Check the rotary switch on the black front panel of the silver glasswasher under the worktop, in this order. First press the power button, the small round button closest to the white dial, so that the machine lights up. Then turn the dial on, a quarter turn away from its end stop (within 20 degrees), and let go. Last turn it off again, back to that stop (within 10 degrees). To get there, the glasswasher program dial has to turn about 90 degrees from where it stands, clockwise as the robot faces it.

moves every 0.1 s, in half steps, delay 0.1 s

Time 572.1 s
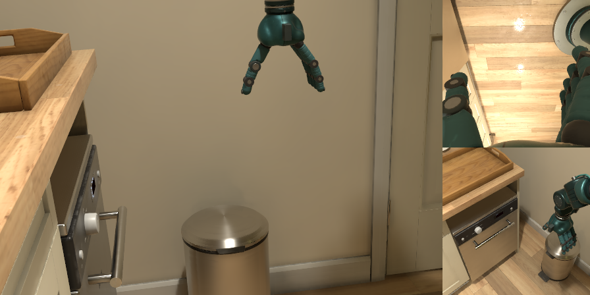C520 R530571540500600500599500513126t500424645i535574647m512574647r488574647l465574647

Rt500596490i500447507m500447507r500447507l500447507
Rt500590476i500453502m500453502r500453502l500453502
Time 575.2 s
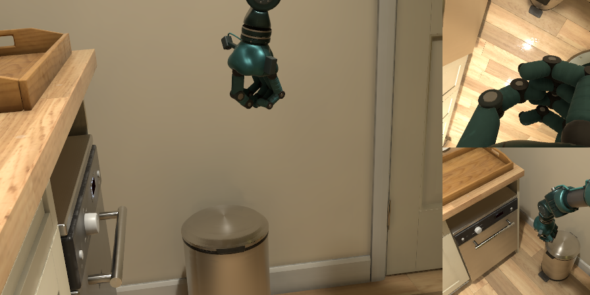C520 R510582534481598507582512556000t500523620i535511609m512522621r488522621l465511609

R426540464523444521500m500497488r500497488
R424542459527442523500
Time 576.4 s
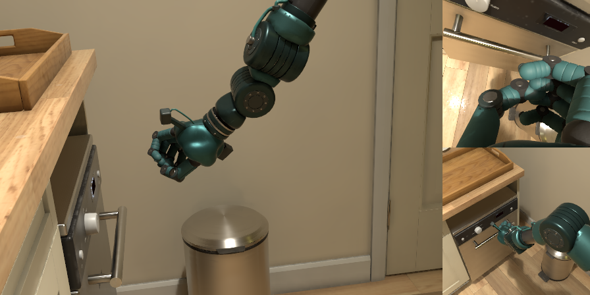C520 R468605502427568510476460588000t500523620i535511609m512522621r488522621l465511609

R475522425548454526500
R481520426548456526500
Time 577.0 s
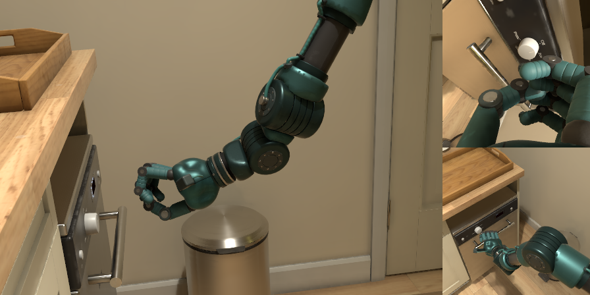C520 R461611477409542499460416536000t500523620i535511609m512522621r488522621l465511609

R504512447533474519500
R505510454529478518500
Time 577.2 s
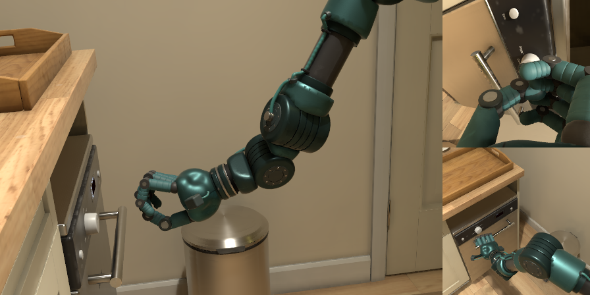C520 R461613472407536495463409522000t500523620i535511609m512522621r488522621l465511609

R507510459526482516500
R506508468520486514500
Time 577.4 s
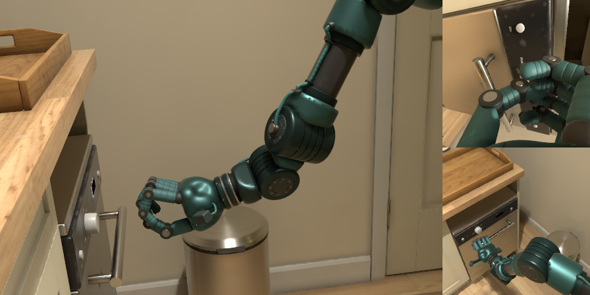C520 R462613467406532491468406509000t500523620i535511609m512522621r488522621l465511609

R504506476515490511500
R504504482512492508500
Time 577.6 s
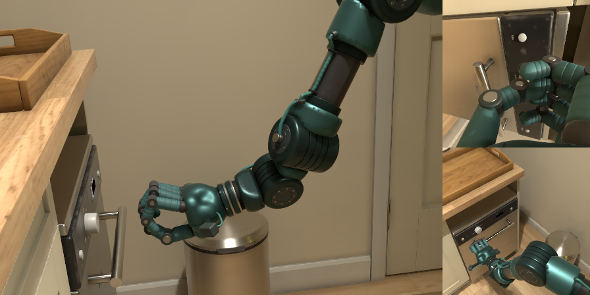C520 R462614464405528489471404501000t500523620i535511609m512522621r488522621l465511609

R503502488
hold
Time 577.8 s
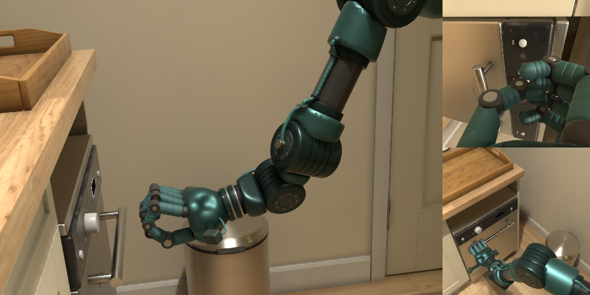C520 R463614462404527488473404498000t500523620i535511609m512522621r488522621l465511609

hold
hold
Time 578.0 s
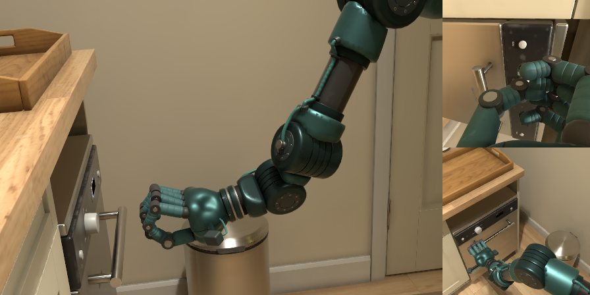C520 R463614462404526488474404497000t500523620i535511609m512522621r488522621l465511609

Rt500475520i500502504m500498493r500498493l500502504
Rt500453530i500517524m500507509r500507509l500517524
Rt500432533i500552535m500530525r500530525l500552535
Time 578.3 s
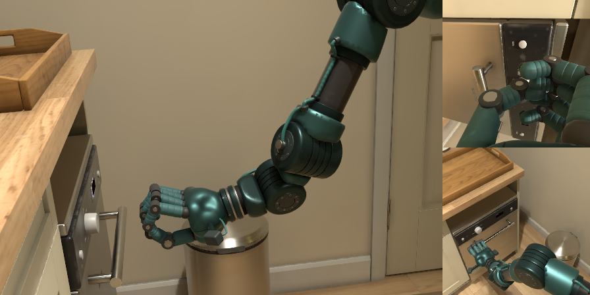C520 R463614462404526488474404497000t500523620i535511610m512522621r488522621l465511610

Rt500411526i500576520m500549525r500549525l500576520
Rt500411509i500571496m500553513r500553513l500571496
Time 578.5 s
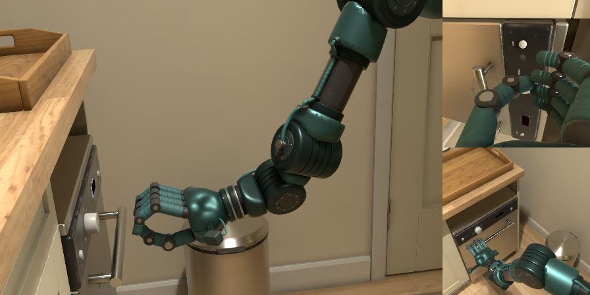C520 R463614462404526488474404497021t500498645i535544642m512537641r488537641l465544642

Rm500529501r500529501
Rt500466489i500517489m500510498r500510498l500517489
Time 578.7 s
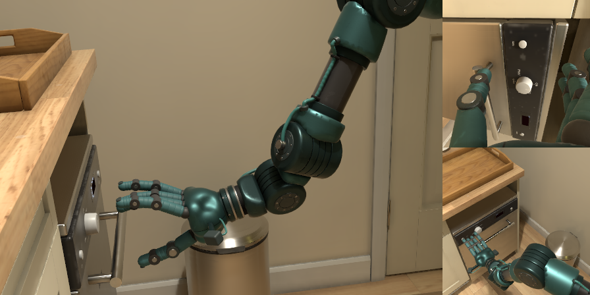C520 R463614462404526488474404497109t500446652i535592637m512573648r488573648l465592637

Ri500506495l500506495
Rt500490496m500499500r500499500
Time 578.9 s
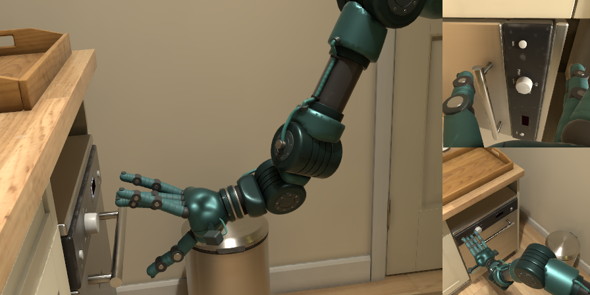C520 R463614462404526488474404497126t500429647i535600631m512577647r488577647l465600631

Rt500497499m500497500r500497500
R498500499501500503500t500502501i500500501m500495501r500495501l500500501
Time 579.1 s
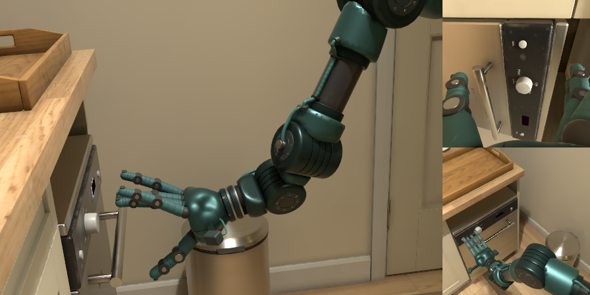C520 R463614462404526488474404497126t500424645i535602630m512577647r488577647l465602630

Rt500501501i500501499m500498500r500498500l500501499
R496500498500500504500t500504500m500496500r500496500
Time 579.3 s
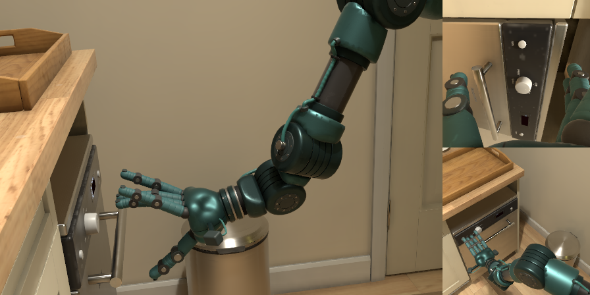C520 R463614462404526488474403497126t500424645i535602629m512574647r488574647l465602629

R495496498m500497499r500497499
R493498497498500505500m500497499r500497499l500502498
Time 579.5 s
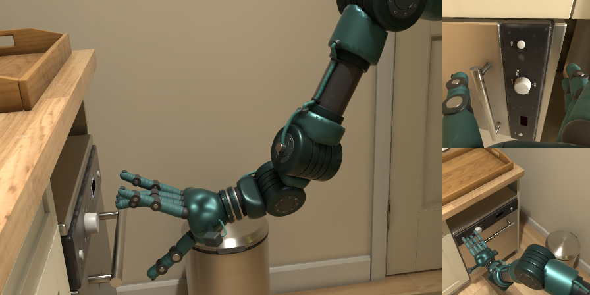C520 R462614462404525488476403497126t500425645i535601631m512572647r488572647l465601631

R491496496499500508500t500504499m500497499r500497499
R493498497499500508500t500503499m500496500r500496500
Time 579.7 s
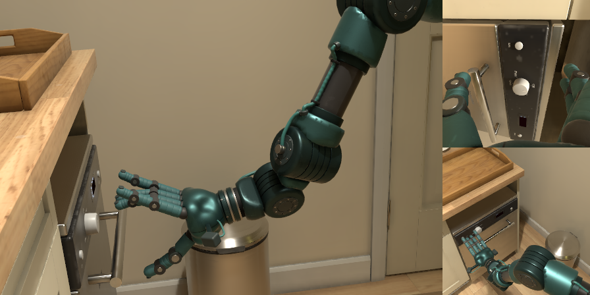C520 R461614461403522488478403498122t500428645i535600632m512569647r488569647l465600632

R491494496500500511500t500506499m500495500r500495500
R489494495500500511500t500503499m500495500r500495500
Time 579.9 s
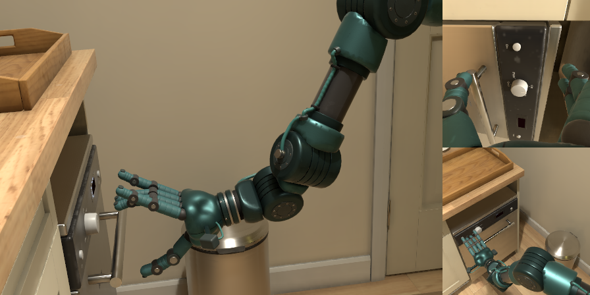C520 R461613461403520488480402498118t500431645i535600632m512567647r488567647l465600632

R487496494500500511500t500505500m500495500r500495500
R487492494499500513500m500495500r500495500
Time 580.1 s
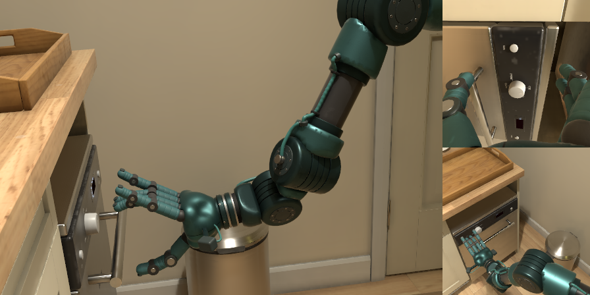C520 R459613460402516488485401498111t500434644i535600632m512562647r488562647l465600632

R487496494499500513500t500505500m500495500r500495500
R486494496499500513500t500508500m500495500r500495500
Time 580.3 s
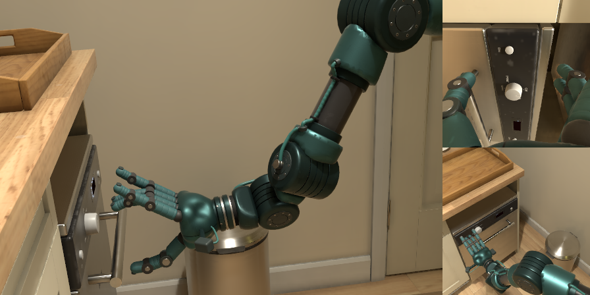C520 R458612460401511487489401498106t500436645i535600632m512560647r488560647l465600632

R485494495499500513500t500510500m500495500r500495500
R485496493499500513500m500495500r500495500
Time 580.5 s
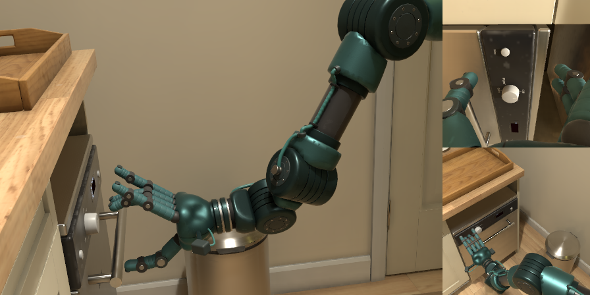C520 R457611459401507487493400499099t500440645i535600632m512557647r488557647l465600632

R485494493499498513500t500508499m500495500r500495500
R485494493496498514500m500495500r500495500
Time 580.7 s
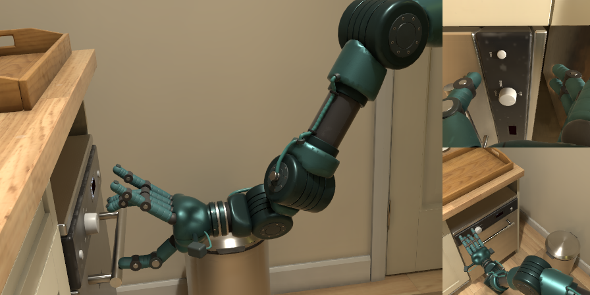C520 R455611459401504487496400499093t500443645i535600632m512554647r488554647l465600632

R487494494496500514500t500507500m500495500r500495500
R488498492499500513500t500502500m500495500r500495500
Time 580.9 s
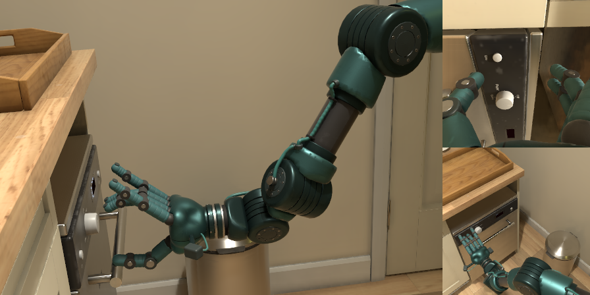C520 R453610458401498487502400501085t500448644i535600632m512551647r488551647l465600632

R487496494500500511500t500503500m500495500r500495500
R488496497500500511500t500501500m500495500r500495500
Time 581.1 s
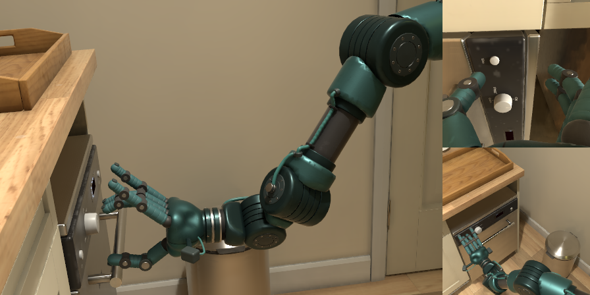C520 R452609457401494487506400501081t500449645i535600632m512548646r488548646l465600632

R490494498499500508500t500505500m500495500r500495500
R493498497499500508500t500504500m500495500r500495500
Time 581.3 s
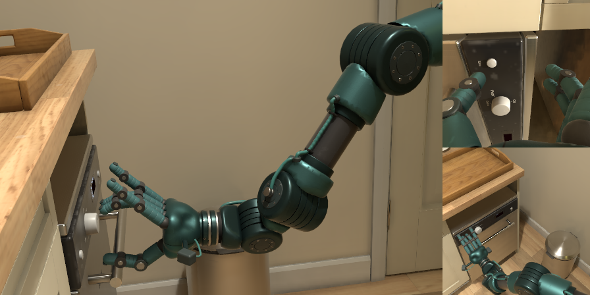C520 R451609457401491487509400501078t500449645i535600632m512546646r488546646l465600632

R493496497499500506500t500504500m500496500r500496500
R495500498500500504500t500503500m500497500r500497500
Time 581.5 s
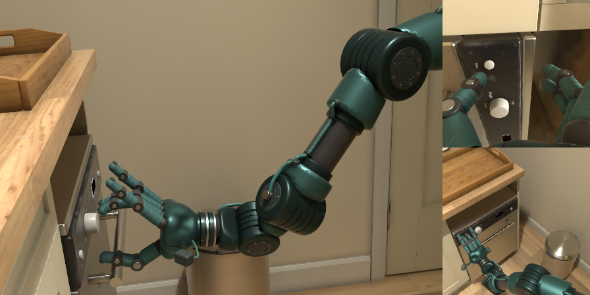C520 R450608457402489487511401501073t500451645i535600632m512543646r488543646l465600632

R494498499500500504500t500504500
hold
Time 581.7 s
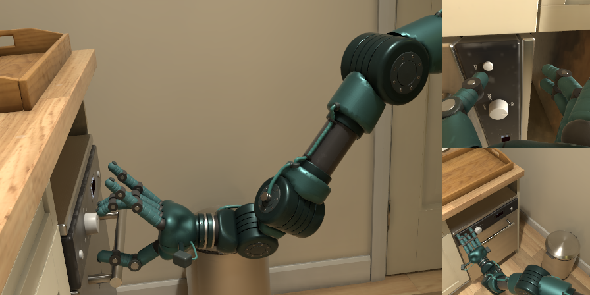C520 R450608456402487487513401501070t500453645i535600632m512541646r488541646l465600631

R498498499499500502500t500504500
Ri500502498m500497500r500497500l500502498
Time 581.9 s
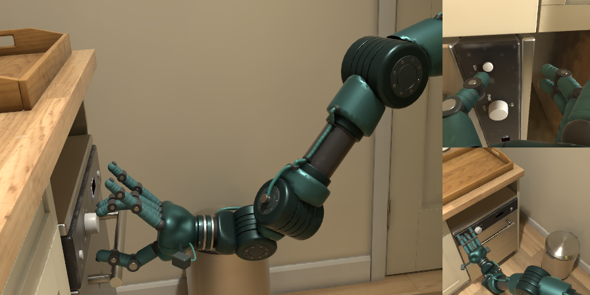C520 R449608456402486487514401501067t500455645i535600632m512540647r488540647l465600631

R500500500t500507500i500499500m500493500r500493500l500499501
Rt500502500i500503497m500501500r500501500l500503498
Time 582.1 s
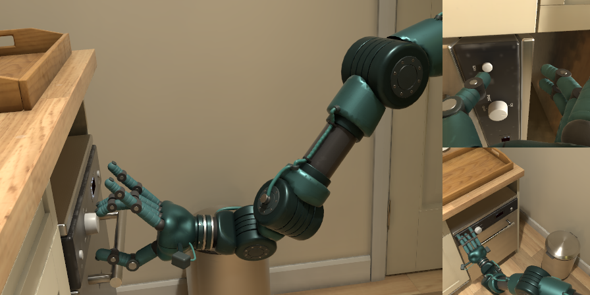C520 R449608456402485487515401502064t500456645i535599632m512539647r488539647l465600632

Ri500503498m500502500r500502500l500504496
Ri500506495l500503497
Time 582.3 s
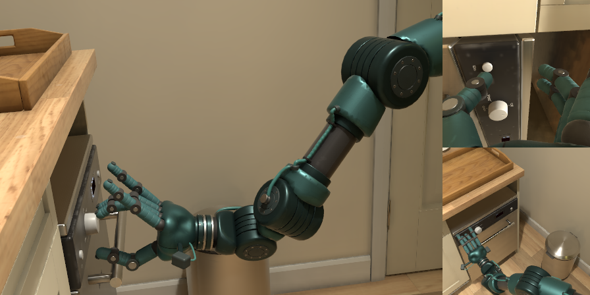C520 R449608456402485487515401502061t500458645i535598634m512537647r488537647l465600632

R496500500i500504496l500503497
R491502500l500504496
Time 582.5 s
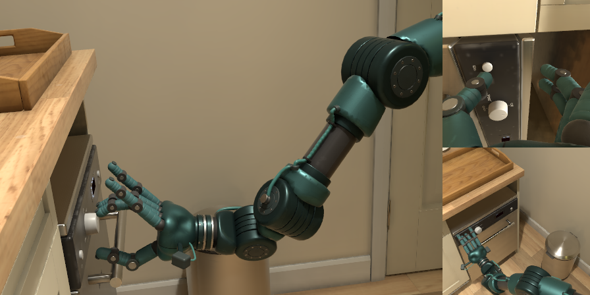C520 R449608456402485487515401502063t500458645i535601631m512539647r488539647l465600632

R489502500i500501499l500504496
R489500500
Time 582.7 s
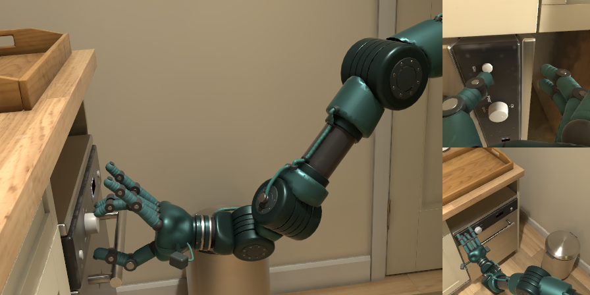C520 R448608456402485487515401502063t500458645i535602630m512539647r488539647l465600632

R489498500
R487498499
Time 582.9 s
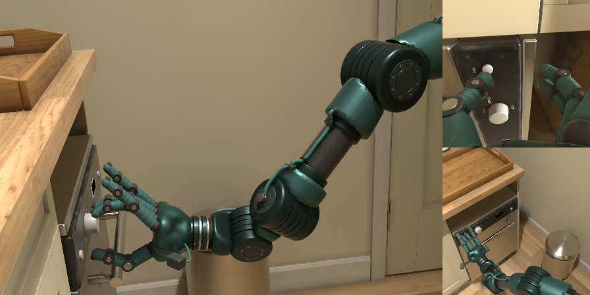C520 R447608456402485487515401502063t500458645i535603629m512539647r488539647l465600632

R489500500
R488500501
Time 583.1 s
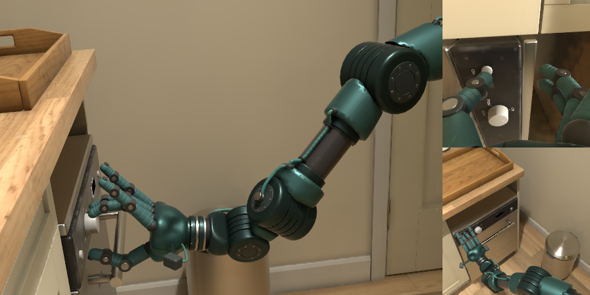C520 R446608456402485487515401502063t500458645i535603629m512539647r488539647l465600632

R491500500
R494500499
